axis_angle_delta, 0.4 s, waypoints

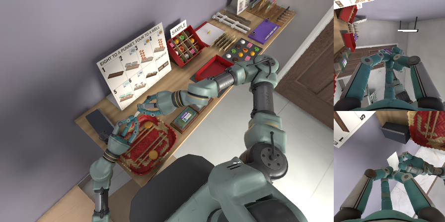R 463 -96 248, 58 63 -52, -79 60 -16, 3, tips 0 2 143, -12 6 139, -8 -11 144. L 461 -52 214, 30 -87 40, 42 49 76, 0, tips 0 8 145, 6 -3 144, -6 -3 145. Base. Camera 109 100 873, 38 -37 -85, -63 -77 5

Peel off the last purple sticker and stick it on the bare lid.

right gripper: 0.0; thumb: 0.0 -0.5 0.2; index: 1.5 -0.5 0.6; middle: 0.6 1.2 0.1
left thumb: 0.0 -0.5 -0.3; index: -0.6 0.4 -0.4; middle: 0.8 0.4 -0.4
base: 0.0 0.0 0.0
